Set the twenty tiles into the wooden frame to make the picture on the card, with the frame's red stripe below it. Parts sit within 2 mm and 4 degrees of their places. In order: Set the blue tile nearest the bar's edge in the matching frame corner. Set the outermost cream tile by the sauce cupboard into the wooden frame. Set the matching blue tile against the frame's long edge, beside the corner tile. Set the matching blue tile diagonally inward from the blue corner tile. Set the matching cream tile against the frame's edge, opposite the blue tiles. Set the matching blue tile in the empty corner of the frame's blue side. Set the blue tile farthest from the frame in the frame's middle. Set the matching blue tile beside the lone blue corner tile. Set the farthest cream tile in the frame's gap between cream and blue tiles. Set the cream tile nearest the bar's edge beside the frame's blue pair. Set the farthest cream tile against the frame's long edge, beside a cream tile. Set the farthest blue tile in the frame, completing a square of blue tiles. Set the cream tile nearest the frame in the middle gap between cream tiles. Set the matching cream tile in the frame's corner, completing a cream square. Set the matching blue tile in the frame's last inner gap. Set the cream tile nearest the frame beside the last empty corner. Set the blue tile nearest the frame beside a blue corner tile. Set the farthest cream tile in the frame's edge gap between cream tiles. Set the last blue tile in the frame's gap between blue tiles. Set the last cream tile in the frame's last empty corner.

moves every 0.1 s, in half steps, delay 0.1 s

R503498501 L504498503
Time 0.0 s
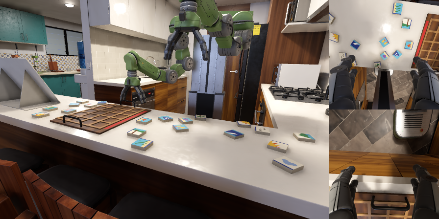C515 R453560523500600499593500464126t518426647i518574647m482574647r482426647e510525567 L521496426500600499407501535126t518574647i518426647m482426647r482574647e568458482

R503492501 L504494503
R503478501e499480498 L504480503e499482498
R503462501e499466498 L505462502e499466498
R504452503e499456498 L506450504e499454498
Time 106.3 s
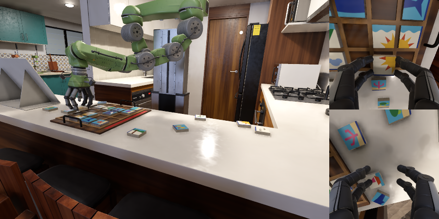C515 R381554502502600501429501570060t518462647i518538646m482538647r482463647e435508554 L400556458494600496458494409047t518532646i518469646m482468646r482531646e475501493

L502516503
L502512503499500503500
L504508502
L509504504
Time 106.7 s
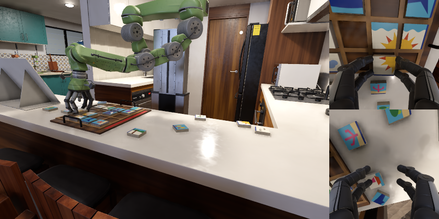C515 R381554502502600501429501570060t518462647i518538646m482538647r482463647e435508554 L399560458493600496458494409047t518532646i518469646m482468646r482531646e475503494

L510500505500500500500
L507502503504500491500
L500504500509500483500
hold
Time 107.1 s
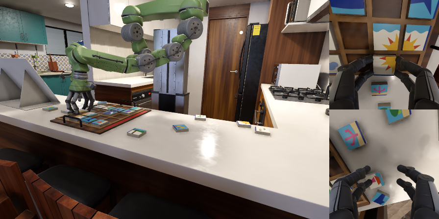C515 R381554502502600501429501570060t518462647i518538646m482538647r482463647e435508554 L400560458497600498458497409047t518532646i518469646m482469646r482532647e472498492

hold
L505498501500500500500
L505498501
hold
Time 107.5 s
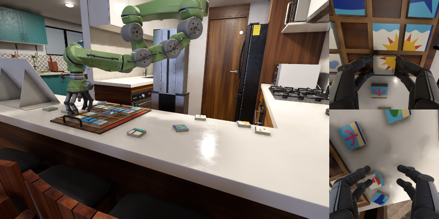C515 R381554502502600501429501570060t518462647i518538646m482538647r482463647e435508554 L400561458501600500458500409047t518532646i518469646m482469646r482532647e471497492

Lt500491498i500511498m500512498r500487497
Lt500497499i500504499m500504499r500496499
Lt500501500i500499500m500499500r500501500
Lt500501500i500499500m500499500r500501500
Lt500501500i500499500m500499500r500501500
Lt500501500i500499500m500499500
L501498502
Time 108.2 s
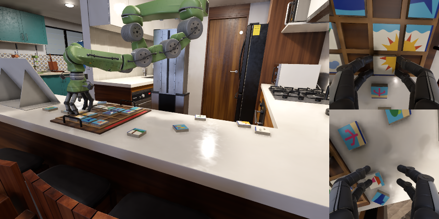C515 R381554502502600501429501570060t518462647i518538646m482538647r482463647e435508554 L400561458501600500458500409051t518534646i518467646m482467646r482534647e471497492

hold
L504496502
L504490502
R503500498 L505482501
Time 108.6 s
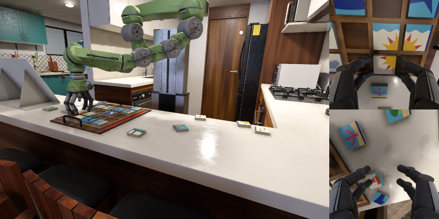C515 R381554502502600501429501570060t518462647i518538646m482538647r482463647e435508554 L400560458501600500458500409052t518535646i518467646m482466646r482534647e471496492

R512500488501498502500 L517472497500498500500
R526502473501494502500 L536468490500494500500i500499500
R550500451500486500500 L566474478500490500500
R573500435500480500500 L595486468502488499500m500499500
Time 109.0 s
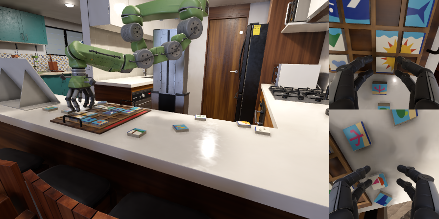C515 R386554496501600501426500567060t518462647i518538646m482538647r482463647e436509552 L406555456500600500461500408052t518535646i518466646m482466646r482534647e476500492

R589500439498478501500 L616496460501486497500
R596498454498476501500 L623500456501484497500
R603498477499474498500 L626502457501482497500
R607498499499476498500 L625500459501484497500
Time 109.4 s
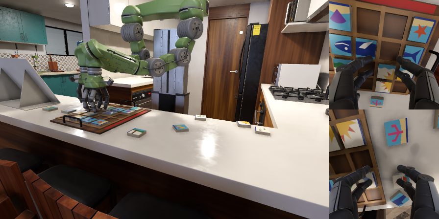C515 R405554486500600502415500553060t518462647i518538646m482538647r482462647e440509552 L430554447500600500472500404053t518535646i518466646m482466646r482534647e492510491

R595500517499480498500 L624500458501484497500
R576498524499484498500 L621500457501484497500
R546498519 L621498457501482497500
R520500509500496500500 L622498459501484497500
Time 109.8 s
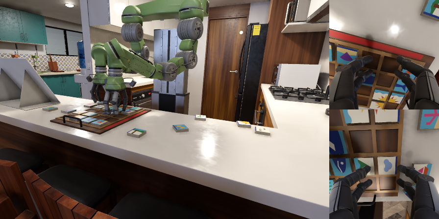C515 R420554489501600501410500543060t518462647i518538646m482538647r482463647e446510560 L455554439500600500483500401053t518535646i518466646m482466646r482534647e507514492

R504500502 L624498458501484497500
L621498457501484497500
L621500457501482497500
Re499502498 L621502457499484498500e546490498
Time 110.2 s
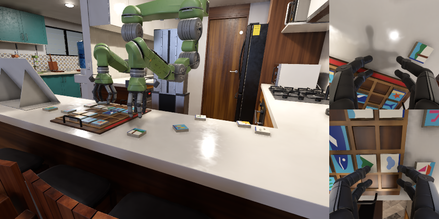C515 R421554489500600501410500543060t518462647i518538646m482538647r482463647e446510560 L479554430500600501495501400053t518535646i518466646m482466646r482534647e518515492

L622500454499484498500
L622496454499484498500
L622498454501482497500
L621498457501482497500
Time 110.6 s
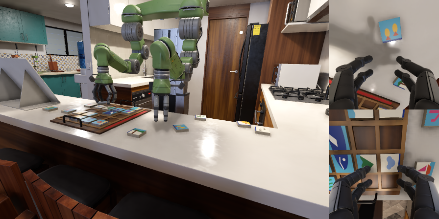C515 R421554490501600501410500543060t518462647i518538646m482538647r482463647e446510560 L504554420500600501506501400053t518535646i518466646m482466646r482534647e527513491

L621498460499484498500
L620498462499484498500
L618498463499484498500
L615498463499484498500
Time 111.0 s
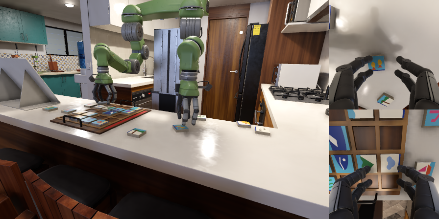C515 R421554489501600501410500543060t518462647i518538646m482538647r482463647e446510560 L529554411500600501518501402053t518535646i518466646m482466646r482534647e534512486

L599504466499486498500
L575508473499490498500
L543508486499494498500
L519506496
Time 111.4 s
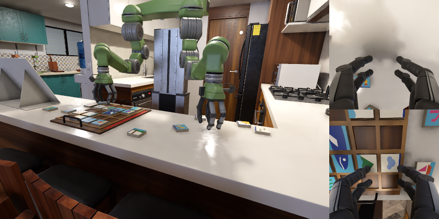C515 R421554489500600501410500543060t518462647i518538646m482538647r482463647e446510560 L545555405500600502526502403053t518535646i518466646m482466646r482534647e540511480

hold
hold
hold
hold
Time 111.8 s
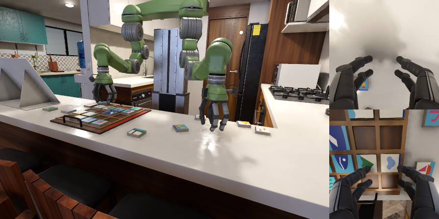C515 R421554489500600501410500543060t518462647i518538646m482538647r482463647e446510560 L545556405501600501526501403053t518535646i518466646m482466646r482534647e540511480

hold
hold
L498498504
L496498505
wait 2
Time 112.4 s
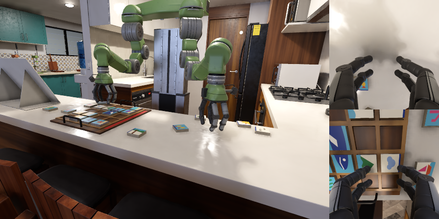C515 R421554489500600501410500543060t518462647i518538646m482538647r482463647e446510560 L545556406501600501526501403053t518535646i518466646m482466646r482534647e540511480

hold
B500499500
B500491500
B500477500
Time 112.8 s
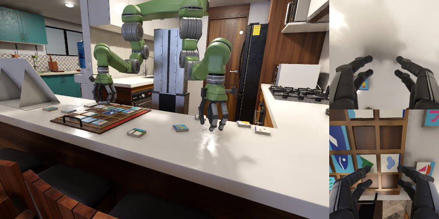C515 R421554490500600501410500543060t518462647i518538646m482538647r482463647e445510561 L545556406500600501526501403053t518535646i518466646m482466646r482534647e539511481

B500462499
B500451499
B500447499
B501449499
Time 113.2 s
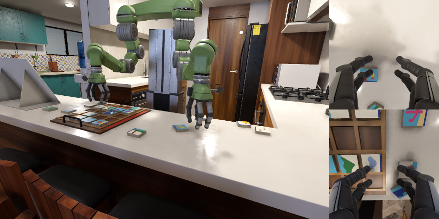C515 R403554498501600501410500543060t518462647i518538646m482538647r482463647e428510569 L527556414501600501526501403053t518535646i518466646m482466646r482534647e522511489

B501458499
B500472500
hold
hold
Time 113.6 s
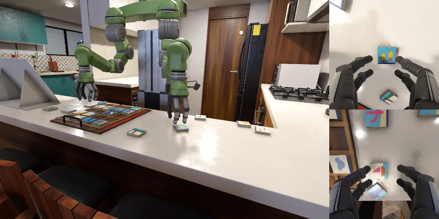C515 R390555504501600501410501543060t518462647i518538646m482538647r482463647e417510574 L514555420501600501525501403053t518535646i518466646m482466646r482534647e511511494

hold
R503498501500500500500
hold
hold
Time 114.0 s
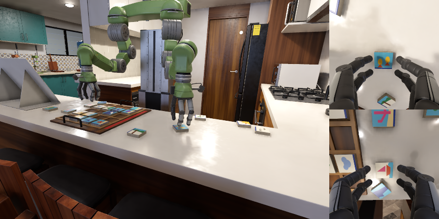C515 R394554503500600501410500543060t518462647i518538646m482538647r482463647e418510574 L518556419500600501525501403053t518535646i518466646m482466646r482534647e512511494

hold
hold
hold
R507498500
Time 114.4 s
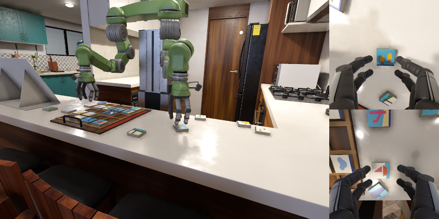C515 R392554504501600501410500543060t518462647i518538646m482538647r482463647e417510574 L516556419501600501525501403053t518535646i518466646m482466646r482534647e511511494

R503498501 Li500499500m500499500r500501500
L501500502t500503500i500496500m500496500r500504500
L504502502
L507508503
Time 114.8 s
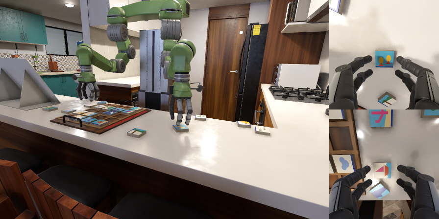C515 R393554503501600501410500543060t518462647i518538646m482538647r482463647e417510574 L517556419501600501525501403057t518537646i518463646m482463646r482537647e512511494

L508516502
L505522501
L502526503
L502522503
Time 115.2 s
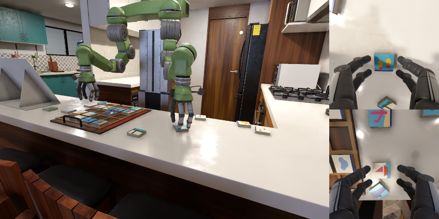C515 R392554503501600501410500543060t518462647i518538646m482538647r482463647e417510574 L518561419501600501525501403059t518538646i518462646m482462646r482538647e512513494

L499518503
L499508503
L498504504
hold
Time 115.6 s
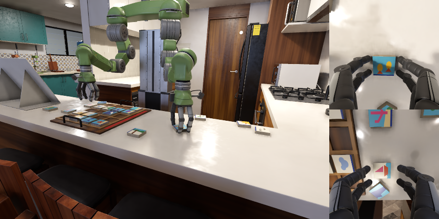C515 R392554503501600501410500543060t518462647i518538646m482538647r482463647e417510574 L518563419501600501525501403059t518538646i518462646m482462646r482538647e512515495

hold
Lm500500501r500499500
Lt500495500i500505500m500505500r500495500
Lm500505500
Lt500495500m500505500r500495500
Lt500495500i500504500m500505500r500495500
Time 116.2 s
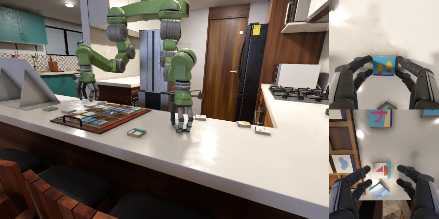C515 R392554503501600501410500543060t518462647i518538646m482538647r482463647e417510574 L518564419501600501525501403051t518533646i518466646m482466646r482533647e512515495

Lt500499500i500505500m500505500
Lt500498500i500504500m500504500
Lt500493498i500510498m500510498r500490498
Lt500488497i500516496m500516496r500483495
Lt500488497i500517496m500517496r500482495
Lr500483496
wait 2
L499490503
L499482503
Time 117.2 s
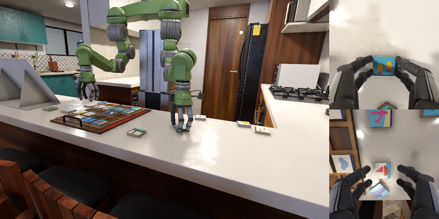C515 R392554503501600501410500543060t518462647i518538646m482538647r482463647e417510574 L518564419501600501525501403047t518531646i518468646m482468646r482531646e512515495

L493468507500504500500
L482454516500514500500
L457456533500534500500
L433474555500556500500
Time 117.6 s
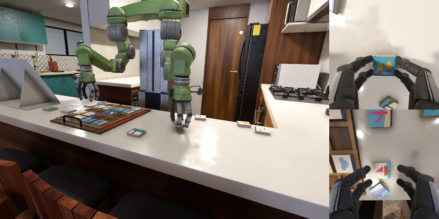C515 R392554503501600501410500543060t518462647i518538646m482538647r482463647e417510574 L516556421501600501519500402047t518531646i518468646m482468646r482531646e510512497

L414490571500572500500
L407496578500578500500
L406500581503582501500
L409500581503582501500
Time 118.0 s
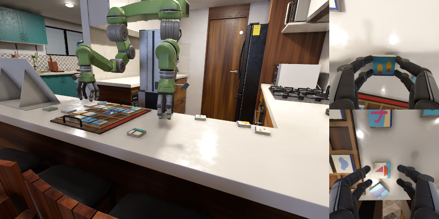C515 R392554503501600501410500543060t518462647i518538646m482538647r482463647e417510574 L498554435501600499469500405047t518531646i518468646m482468646r482531646e505512511

L410498583503582501500
L411498585501582502500
L415498587503582501500
L416500589502584499500
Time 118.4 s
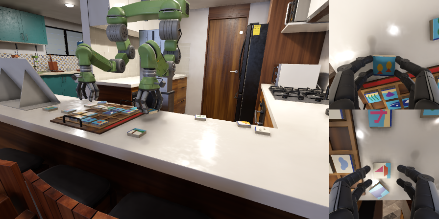C515 R392554503501600501410500543060t518462647i518538646m482538647r482463647e417510574 L480554452501600499422501437047t518531646i518468646m482468646r482531646e504511524

L417500590502584496500
L418498592503582493500
L422500595506582491500e502492522
L425502595508580490500e498498513
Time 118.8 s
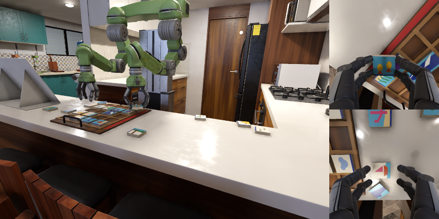C515 R392554503501600501410500543060t518462647i518538646m482538647r482463647e417510574 L464554470505600498401505491047t518531646i518468646m482468646r482531646e505509532

L434504587508572490500e495498508
L448502572506560491500e493496504
L466500551504540495500e494500501
L483500527504520500500
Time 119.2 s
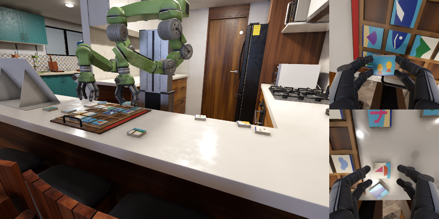C515 R392554503501600501410500543060t518462647i518538646m482538647r482463647e417510574 L452554486512599498408512538047t518531646i518468646m482468646r482531646e503509533

L495500510503506501500
hold
hold
R504500502 L502500499
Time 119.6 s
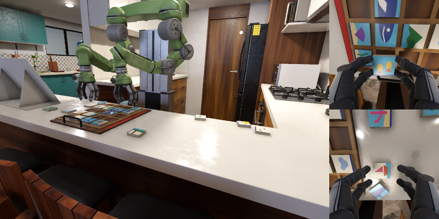C515 R392554503501600501410500543060t518462647i518538646m482538647r482463647e417510574 L451555488512599499410512542047t518531646i518468646m482468646r482531646e503509533

R507504503 L501508497501500502500
R511508503500502500500 L501516497
R511516503 L499520498
R509522504 L500522500
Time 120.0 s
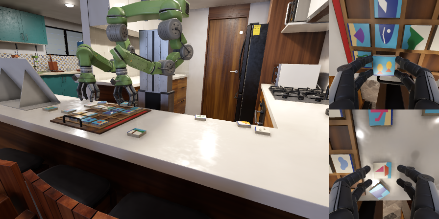C515 R394555504501600501410500544060t518462647i518538646m482538647r482463647e418511574 L450557487512599500410511542047t518531646i518468646m482468646r482531646e503511532

R507528503 L501518502
R504528502 L501510502
R501524502 L497504499
R502518503 L493504500499500503500
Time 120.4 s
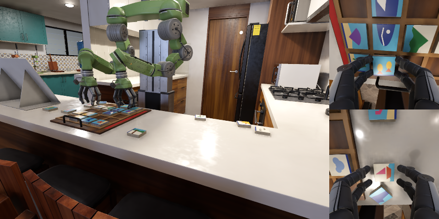C515 R395561504501600501410500544060t518462647i518538646m482538647r482463647e418514575 L450560487511599499410511542047t518531646i518468646m482468646r482531646e503512532

L496504500497500507500
L500504500495502510500
R500500500 L502504499495500508500
hold
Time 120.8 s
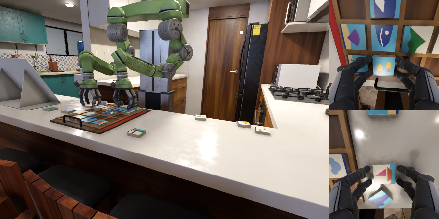C515 R395563504501600501410500544060t518462647i518538646m482538647r482463647e418515576 L450560487506600497410507543047t518531646i518468646m482468646r482531646e505515534

L500502500
hold
hold
hold
R500500500
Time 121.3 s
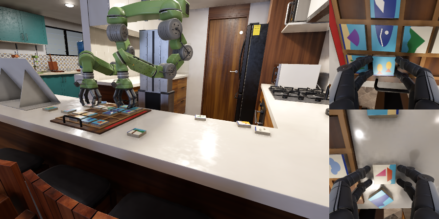C515 R395563504501600501410500544060t518462647i518538646m482538647r482463647e418515576 L450560487505600497410506542047t518531646i518468646m482468646r482530646e505515534

R499500498
hold
hold
R500500500
hold
L500500500500500500500
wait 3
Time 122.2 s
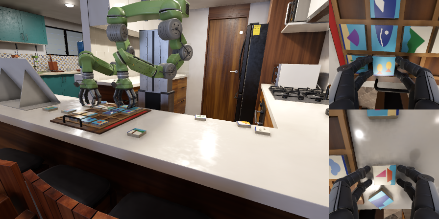C515 R395563504501600501410500544060t518462647i518538646m482538647r482463647e418515575 L450560487505600497410506543047t518531646i518468646m482468646r482531646e505515534

Rt500505500i500496500m500495500r500504500 Lt500494499i500510498m500511498r500491499
R498500501i500495500r500505500 Lt500499500i500502500m500502500r500498500
Rt500505500m500495500r500505500 L500502500497500499500t500501500i500499500m500499500r500501500
R498500501t500505500i500495500m500495500r500505500 Lt500501500i500499500m500499500r500501500
Ri500495500m500495500r500505500 L500502500t500501500i500499500m500499500r500502500
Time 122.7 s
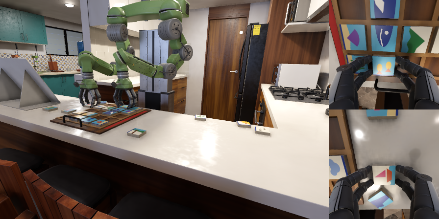C515 R394563504501600501410500544050t518467647i518533646m482533647r482467647e418515575 L450560487505600496410507543050t518532646i518466646m482466647r482531646e505515534

Rt500503499m500495499r500505499 Lt500501500
Rt500507498i500489498m500488497r500511497
Rt500512497i500483496m500482496r500518496
Ri500483496m500483496r500517496 Lr500502501
Lr500503501
hold
L500500500
R500494500 L500496500
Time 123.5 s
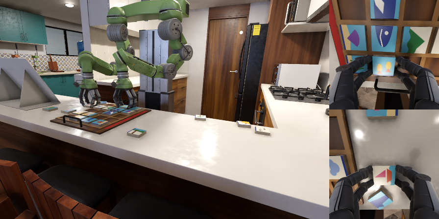C515 R394563504501600501410500544047t518469646i518532646m482532647r482469646e418515575 L450560487505600496410507543052t518533646i518465646m482465647r482532646e505515534

R501486502 L501490502r500504501
R501472502500504500500 L505482497500496500500m500501499r500501500
R503456498500512500500 L511470484500488500500
R506454491500524500500 L527468460499476503500t500501500
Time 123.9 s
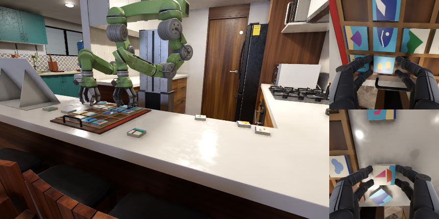C515 R394558503501600501412500547047t518469646i518532646m482532647r482469646e418513575 L450557485506600496408507539052t518533646i518465646m482466646r482534647e505513533

R513468483500540500500 L548476429500456504500
R520486476500556500500 L567488403501440506500
R524496471500564500500 L578500394501430506500
R523500469502566499500 L584506395500426504500
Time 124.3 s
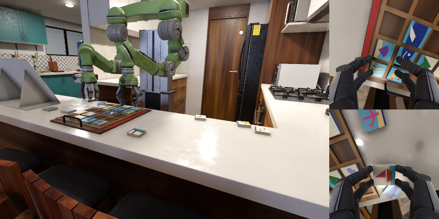C515 R398554499501600500434500575047t518469646i518532646m482532647r482469646e417513570 L462554468502600499400502502052t518534646i518465646m482466646r482534647e503513528

R523500472502568499500e498502473 L585504401499426503500
R524500474500568500500e500504477 L586498407498426501500e498504471
R524498474498568501500e501500478 L588498418497426499500
R522498475498568501500e500504477 L592498425499426498500e503498470
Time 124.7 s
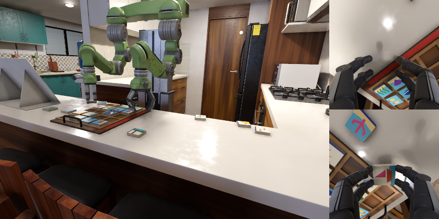C515 R402555492501600501476500597047t518469646i518532646m482532647r482469646e417513565 L479555448500600500413500451053t518534646i518465646m482466646r482534647e502513518

R521498473500568500500 L596500434499426498500
R521500473499568498500e499502472 L599500440499426498500e509498473
R521498473499568498500 L601498447499426498500
R521498473500568500500e502496476 L604498455499426498500
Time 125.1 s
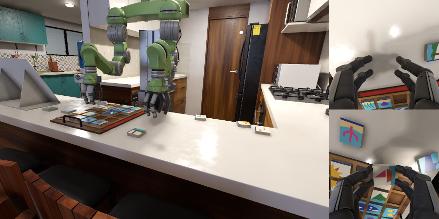C515 R407554486502600500525500597047t518469646i518532646m482532647r482469646e417514559 L499555435500600501449501414053t518534646i518465646m482466646r482534647e506512509

R521498473498570501500 L607498460499426498500
R519498474498570501500 L608500467499426498500
R519496474500568500500e503498470 L609498476499426498500
R520496471499568498500 L612496483499426498500
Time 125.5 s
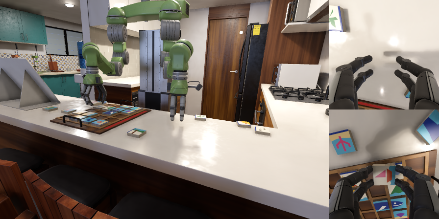C515 R411554480501600499568500574047t518469646i518532646m482532647r482469646e417514554 L521555427500600501499501400053t518534646i518465646m482466646r482534647e513512501

R521498473499568498500 L616494490499426498500
R521500473499568498500e506498471 L620494497499426498500
R519498474499568498500 L621494506499426498500
R519498474496568498500 L623496514501426497500
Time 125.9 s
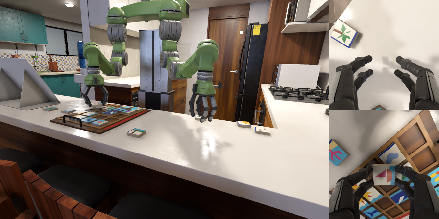C515 R415554473501600499594500533047t518469646i518532646m482532647r482469646e418514548 L546554425499600501550501414053t518534646i518465646m482466646r482534647e522512496

R518498475495568496500 L624500518501428497500
R518498475493568493500 L625504524499428498500
R519498474492568491500 L626504531499428498500
R519500477493564488500 L621502536499432498500
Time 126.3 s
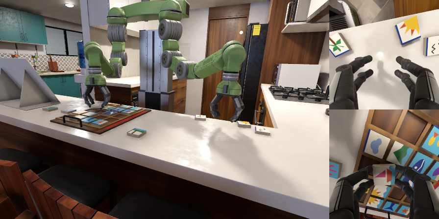C515 R419554467503600494599496485047t518469646i518532646m482532647r482469646e419518544 L572555429499600501587502450053t518534646i518465646m482466646r482534647e534511494

R515500482494554490500 L602502536499444498500
R508500490496538493500 L573504531501460497500
R505500497497520495500 L538504519501478497500
L512502509
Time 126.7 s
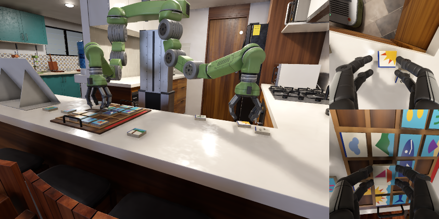C515 R422555464506599490590490458047t518469646i518532646m482532647r482469646e419520542 L589557435499600501598501479053t518534646i518465646m482466646r482534647e542510494

hold
R497498502500500500500
L498498501500500500500
L499498503
